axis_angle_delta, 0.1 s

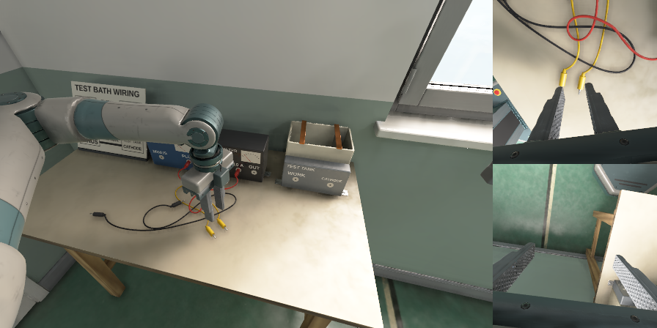R 488 -373 1114, 0 0 -100, 0 100 0, 128. L 484 190 880, 1 0 -100, 95 -30 1, 34. Base. Head 14 40. Camera 138 19 1363, 74 18 -65, 23 -97 0

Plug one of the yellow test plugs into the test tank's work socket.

right position: 0.0 -0.1 -0.1; rotation: -0.71 -0.66 -0.23 0.1
left position: -3.0 0.1 -2.4; rotation: 0.00 0.03 -1.00 19.0
base: 0.0 0.0 0.0
